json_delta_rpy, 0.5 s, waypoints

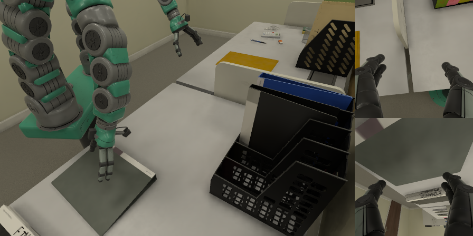R 307 -439 107, -36 -25 -90, 62 -79 -3, 119, tips 0 -69 145, 12 67 147, -12 68 147. L 579 148 253, 45 -28 -85, -63 -77 -8, 120, tips 0 69 146, 12 -68 147, -12 -68 147. Camera 644 -844 645, -12 76 -64, 99 10 -6

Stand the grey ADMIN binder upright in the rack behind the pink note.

{"right": {"position": {"x": -12.4, "y": 2.8, "z": -8.0}, "rotation": {"roll": 7.5, "pitch": -12.2, "yaw": -43.4}, "thumb": {"thumb_x": 0.0, "thumb_y": 0.5, "thumb_z": 0.0}, "index": {"index_x": 0.0, "index_y": 0.2, "index_z": 0.0}}, "left": {"position": {"x": -0.1, "y": 0.0, "z": 0.1}, "rotation": {"roll": 0.1, "pitch": 0.0, "yaw": 0.0}, "thumb": {"thumb_x": 0.0, "thumb_y": -0.8, "thumb_z": 0.5}, "index": {"index_x": 0.0, "index_y": -0.4, "index_z": 0.0}, "middle": {"middle_x": 0.0, "middle_y": -0.4, "middle_z": 0.0}}}
